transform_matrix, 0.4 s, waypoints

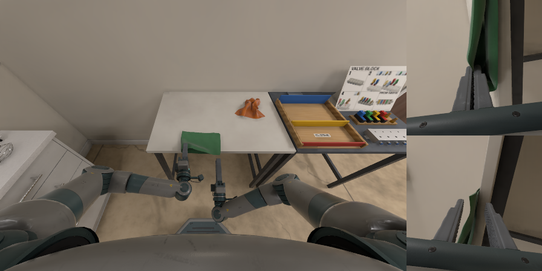R 487 -85 -16, 97 0 25, 25 0 -97, 40. L 565 102 28, 100 4 -9, -9 0 -100, 2. Base. Head 0 52. Camera 129 0 687, 61 0 -79, 0 -100 0
right matrix: 0.000 0.252 0.968 0.487 -1.000 -0.001 0.000 -0.085 0.001 -0.968 0.252 -0.016; gripper: 0.040
left matrix: 0.040 -0.086 0.996 0.565 -0.999 0.000 0.040 0.102 -0.003 -0.996 -0.085 0.028; gripper: 0.002
base: 0.000 0.000 0.000
head: -0.001 0.907

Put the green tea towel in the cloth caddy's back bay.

right matrix: -0.001 0.260 0.966 0.534 -1.000 -0.001 -0.001 -0.083 0.001 -0.966 0.260 -0.007
left matrix: 0.040 -0.086 0.996 0.565 -0.999 0.000 0.040 0.102 -0.004 -0.996 -0.086 0.027; gripper: 0.000
head: 0.000 0.907
